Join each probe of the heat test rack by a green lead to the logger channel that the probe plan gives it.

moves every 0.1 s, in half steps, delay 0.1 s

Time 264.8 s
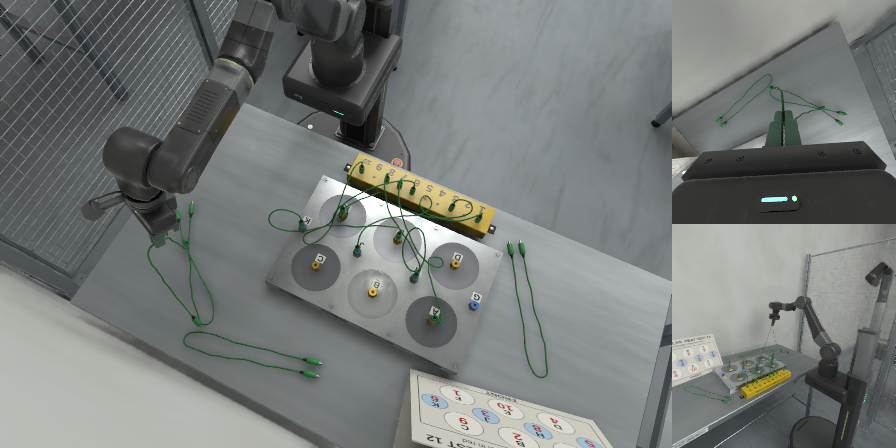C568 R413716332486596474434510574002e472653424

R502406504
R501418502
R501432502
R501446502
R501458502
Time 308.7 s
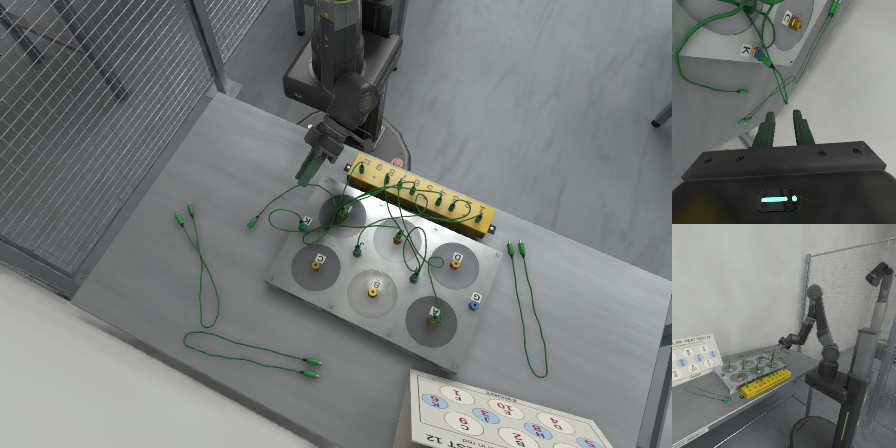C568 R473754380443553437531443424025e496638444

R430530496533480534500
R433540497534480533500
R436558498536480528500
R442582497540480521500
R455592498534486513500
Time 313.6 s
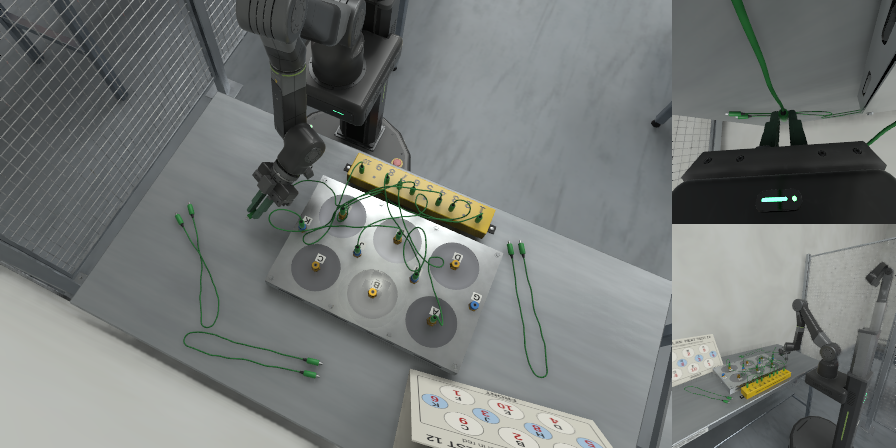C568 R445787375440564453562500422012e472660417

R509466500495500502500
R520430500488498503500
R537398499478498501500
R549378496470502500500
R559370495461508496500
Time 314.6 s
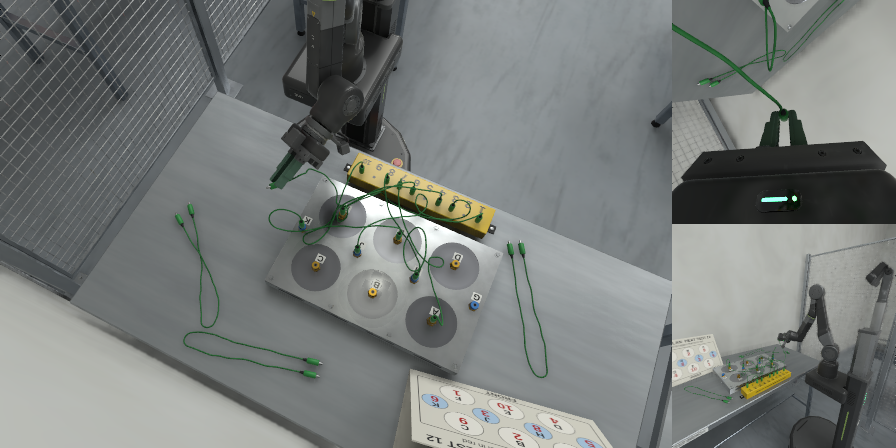C568 R469736373438537431548448429012e498633457

R566402497448512466500
R567406498449510464500
R569410498450508461500
R571412497453506458500
R574418498456504456500
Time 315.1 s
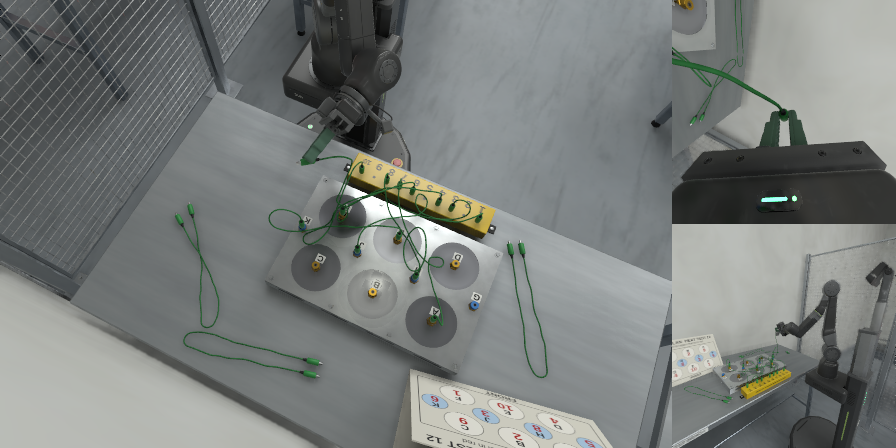C568 R488709372440522423515409462012e502629476

R576422499458502455500
R580428497461502452500
R584434497464502448500
R590440495467502447500
R594444495471500445500
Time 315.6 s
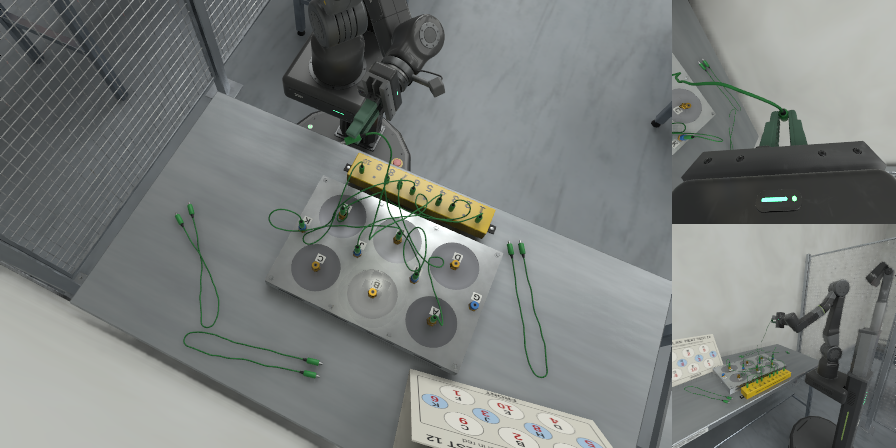C568 R508691371446518418474404496012e502629483

R601450495474502442500
R604458493478504440500
R611470488482506440500
R613482483486510440500
R611500468492516442500
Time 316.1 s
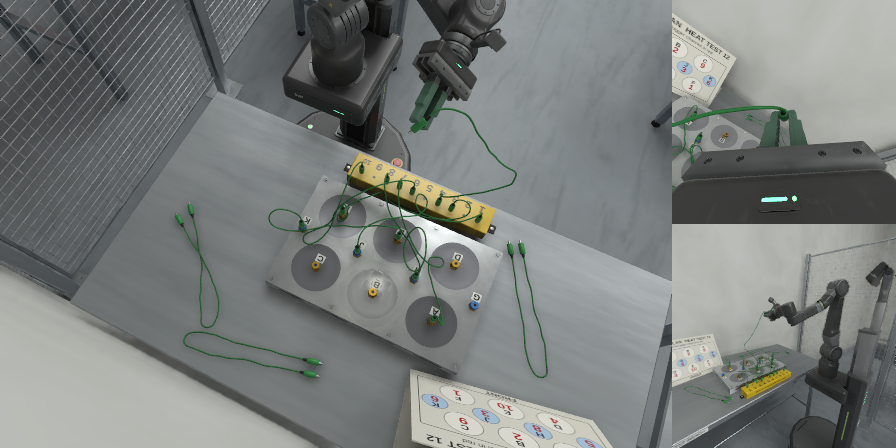C568 R537678369455526415427434519012e507629480

R600522453494522443500
R570552440497532449500
R539578435501540453500
R512600440504546459500
R498614451505550463500
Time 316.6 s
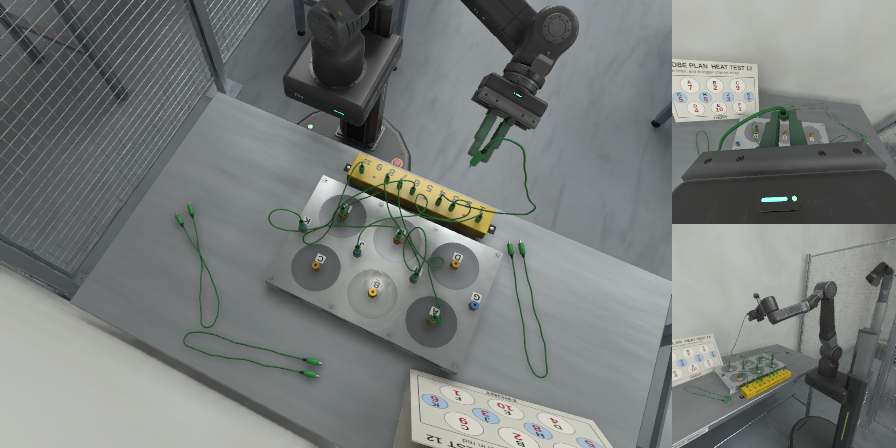C568 R560689355451545426413478544012e529636462

R493624466506552464500
R496630476507552466500
R502632484506554469500
R508634488506554473500
R517634490505548478500
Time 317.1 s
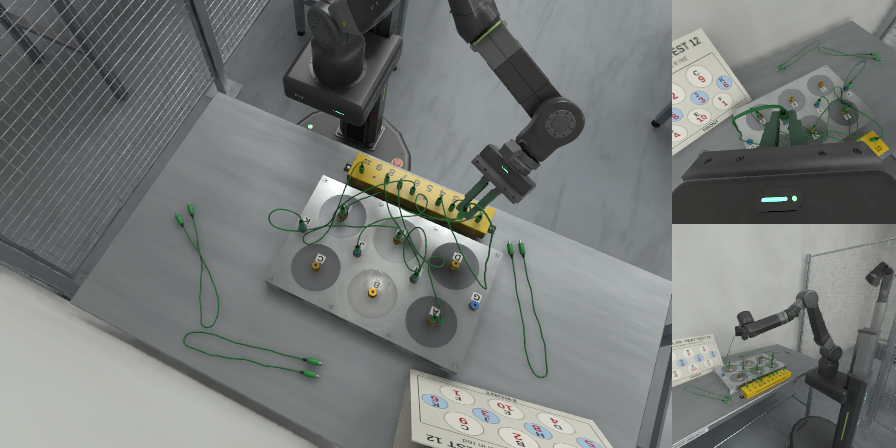C568 R561728345439569461447501585012e548656435

R526634490503540483500
R533632490504530489500
R539624489506520495500
R532602492505510498500
R523578497503502501500
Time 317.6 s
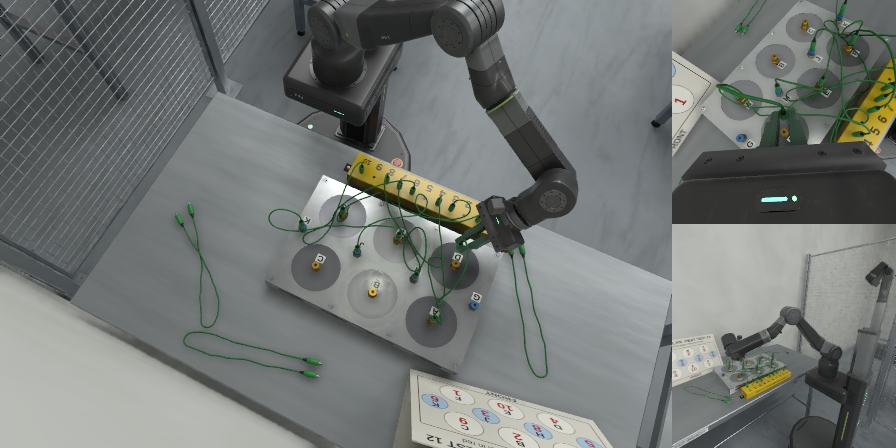C568 R569764342438577484476501597012e562680420

R511552500503500501500
R503534501503500501500
R498518501
R499508503
R499502503
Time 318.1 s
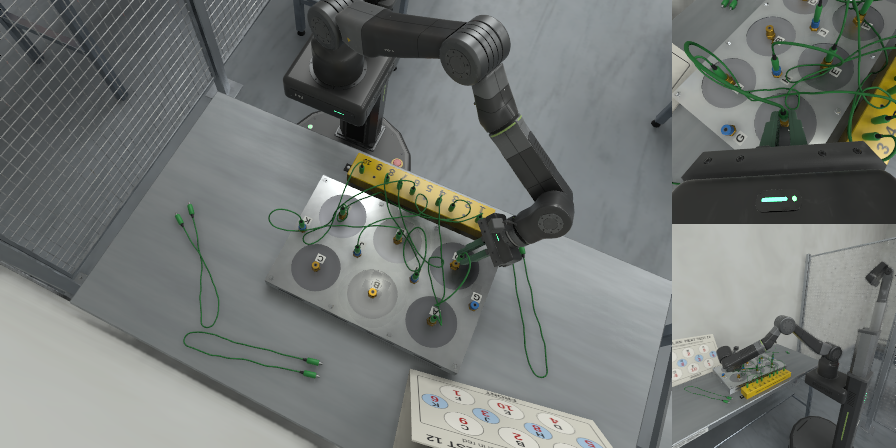C568 R572775341437576486476499597012e564687417

R501500502501498502500
hold
R498500501500500500500
hold
hold
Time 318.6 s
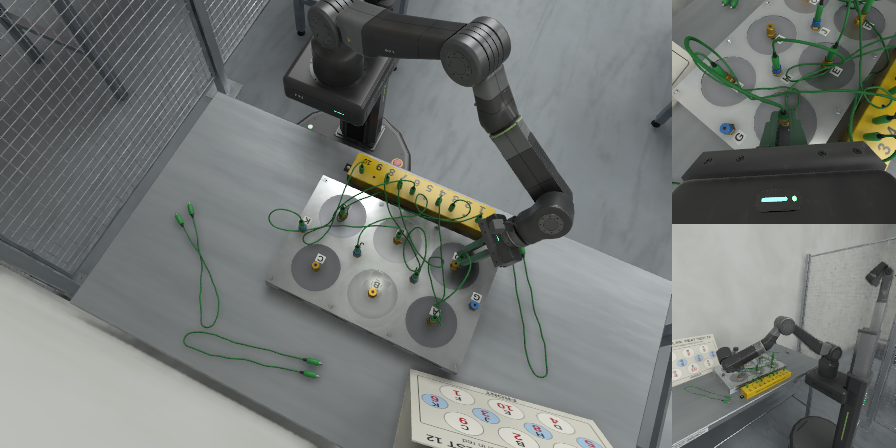C568 R572776341437576486476498597012e565687417

R499498503
hold
hold
hold
hold
R496498502
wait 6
R499504503497500499500
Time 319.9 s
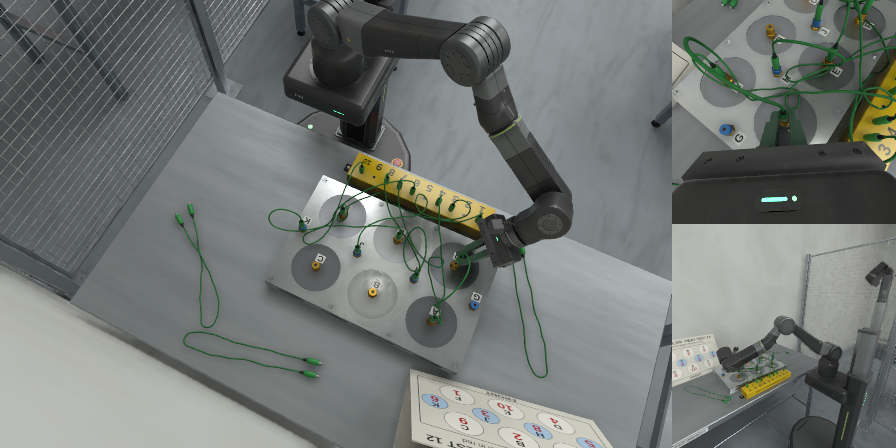C568 R572776341437576486476498597012e565687417

R499510503
R499510503
R498508501
R498506501
R498508501
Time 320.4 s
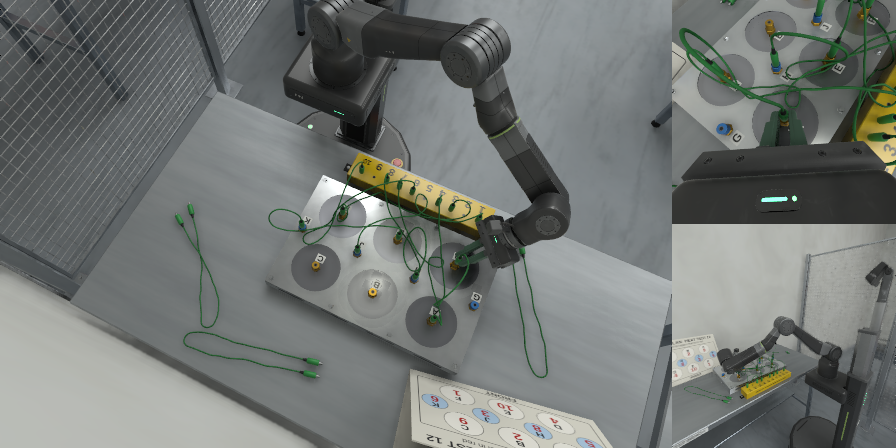C568 R571779341437576485476499597012e565688417

R499512503
R499516503
R499518503499500498500
R499522503
R499522503
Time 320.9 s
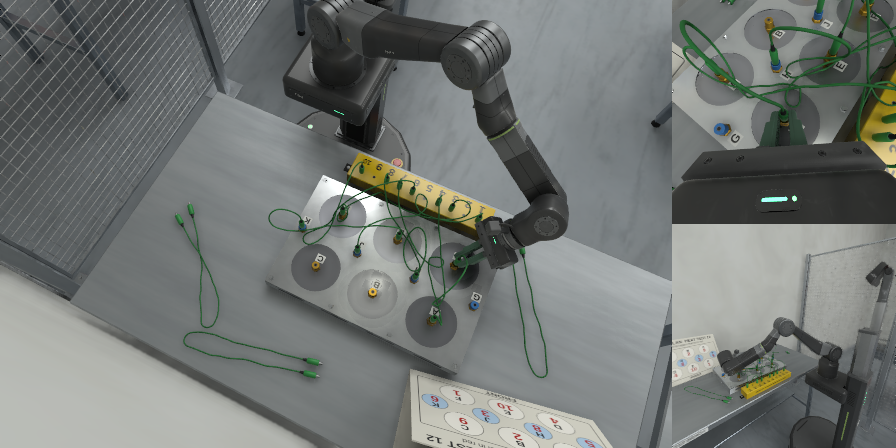C568 R571781341436575484476500597012e566689416

R499512503
R499504503
R499498503
R499496503
hold
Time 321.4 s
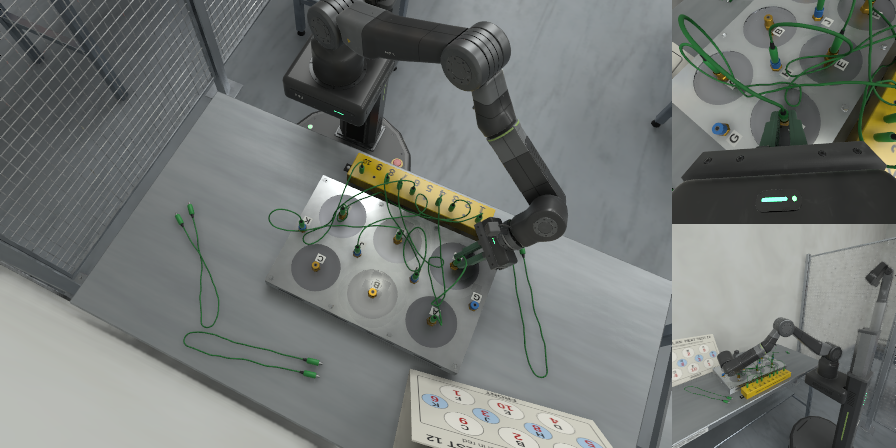C568 R571781341437576484476500597012e566690416

hold
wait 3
R501498502500500500513
hold
hold
hold
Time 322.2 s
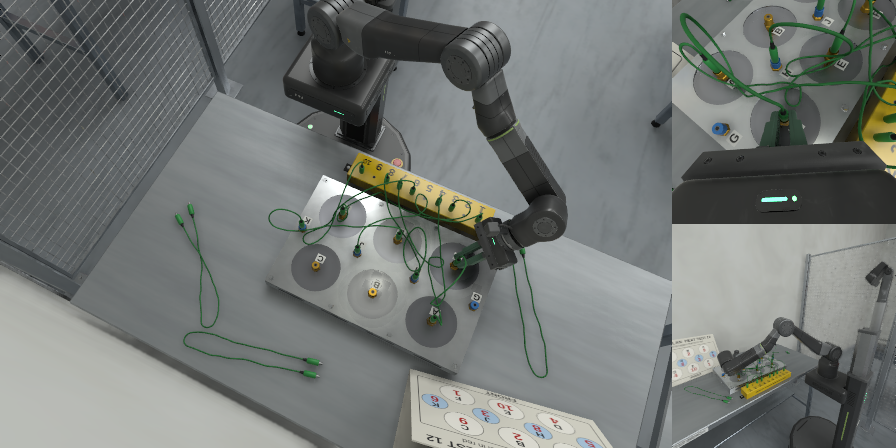C568 R571781341437576484476500597012e565690416

hold
R499498503
R506484504499498498500
R525460506496496495500
R535428509492494492500
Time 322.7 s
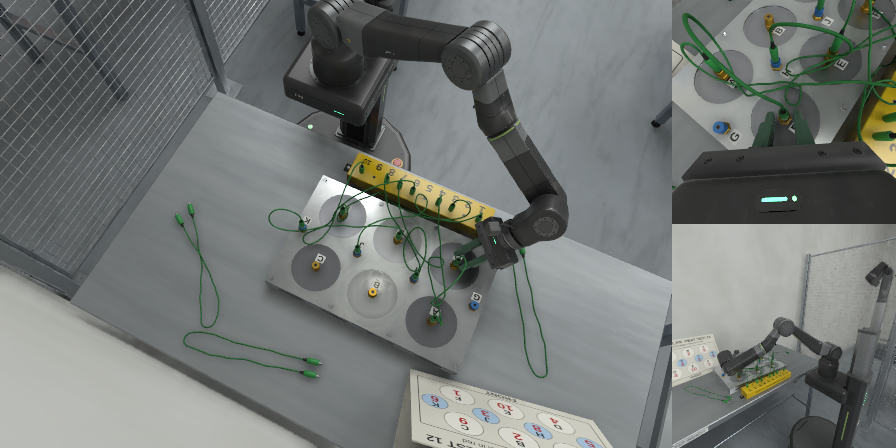C568 R573779342438577483475500597025e566687418

R532396508491490491500
R505380506497486493500
R466382507505482498500
R427404508518480505500
R396434513527478512500
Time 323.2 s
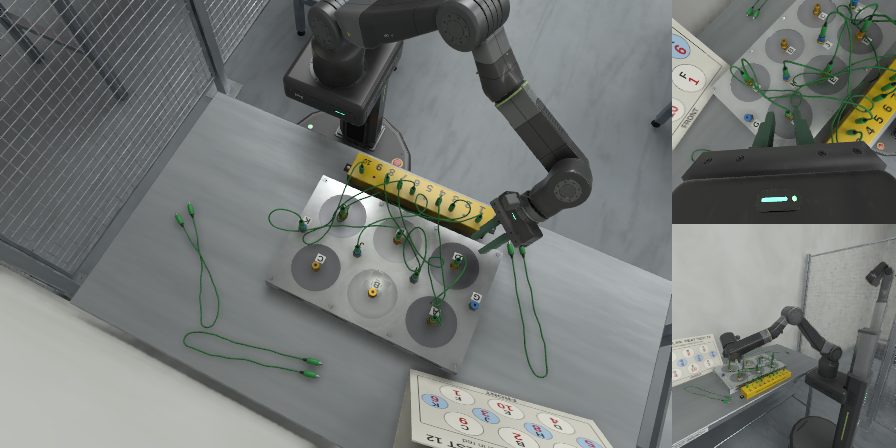C568 R575753343445579475464504593025e559670427

R380458516534474518500
R376470516539474518500
R374480517542474516500
R372486518544474515500
R371488520543476514500
